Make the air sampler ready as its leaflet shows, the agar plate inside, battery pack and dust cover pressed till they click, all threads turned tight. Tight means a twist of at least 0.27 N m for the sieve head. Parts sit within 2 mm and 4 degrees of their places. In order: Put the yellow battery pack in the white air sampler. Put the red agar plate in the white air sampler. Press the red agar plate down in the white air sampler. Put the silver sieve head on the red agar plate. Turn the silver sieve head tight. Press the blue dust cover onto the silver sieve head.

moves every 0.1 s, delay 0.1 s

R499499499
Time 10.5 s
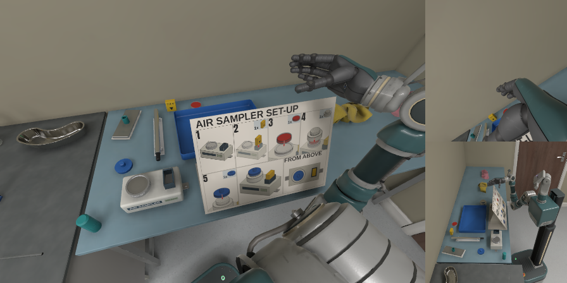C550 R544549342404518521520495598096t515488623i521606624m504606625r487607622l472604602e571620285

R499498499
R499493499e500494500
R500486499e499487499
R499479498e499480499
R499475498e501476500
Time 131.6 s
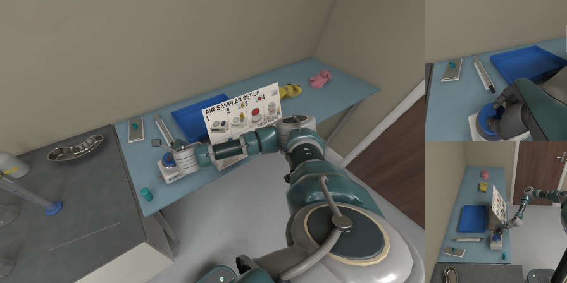C550 R450646353443582510518501598009t516529624i516561626m507545563r490543556l478542551e553585327

Rt500495500i500505500m500500502r500499501l500499501
Rt499497500i499507500m500501504r500497503
Rm500499505r500498506l500498505
Rt499500500i499502500m500498507r500499504l500499504
R500499499t499497500i500502500r500500503
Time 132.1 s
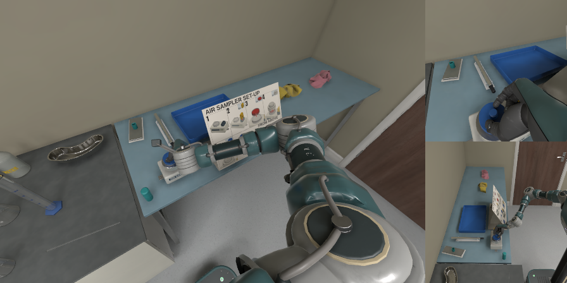C550 R450646353443582510518501598016t516525624i515568626m507544569r490540561l478540555e553585327

R500496499t499491500i500507500m500499505r500500502l501499503
R500492499t499484500i500513500r500500502
R501485496t500483500i500516500r500500502l501499503
R504478492t500483500i500517500r500500502
R510472486t500484500i500517500m500500501r500500502e512486501
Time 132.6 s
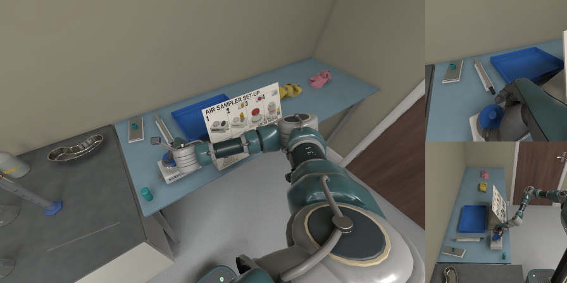C550 R450640352443582510518501598043t515506624i515586626m507543574r490540564l479539559e555583328

R515468479t500483499i500516499r500500502e517483500
R520466472t500487499i500514498e521485497
R523466468e523485495
R523469468e522486495
R519473472e518488495
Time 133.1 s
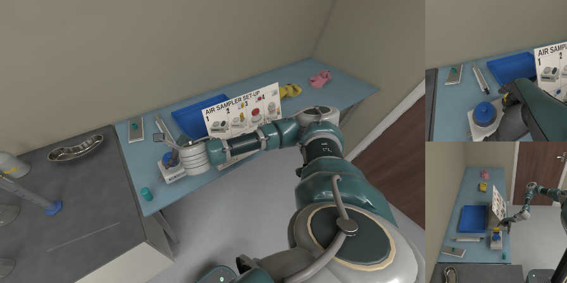C550 R461624339443582510518500598071t515488623i515605624m507543574r490540566l479539559e564576327

R513481479t500499500e513492496
R508488486
R504494493
hold
hold
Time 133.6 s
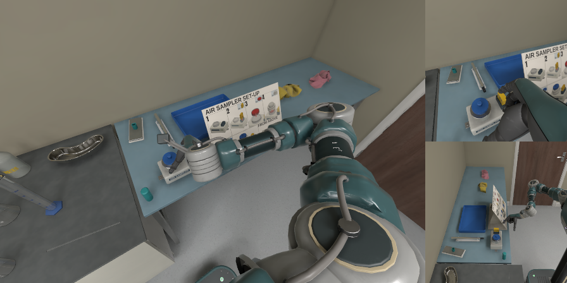C550 R465618334443582510518500598072t515487623i515605624m507543574r490540566l479539559e567574326

R500500498
hold
hold
hold
hold
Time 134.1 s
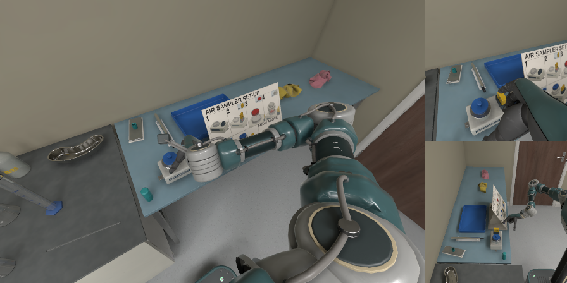C550 R465618333443582510518500598072t515488623i515605624m507543574r490540566l479539559e568574326

hold
hold
hold
hold
hold
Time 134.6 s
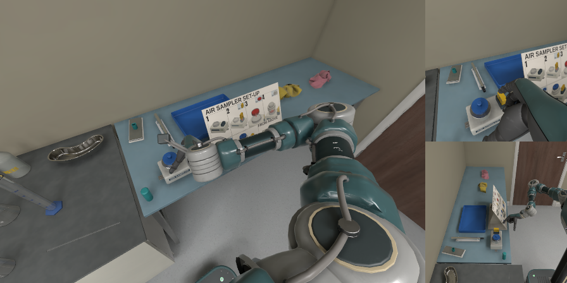C550 R465618333443582510518500598072t515488623i515605624m507543574r490540566l479539559e568574326

done
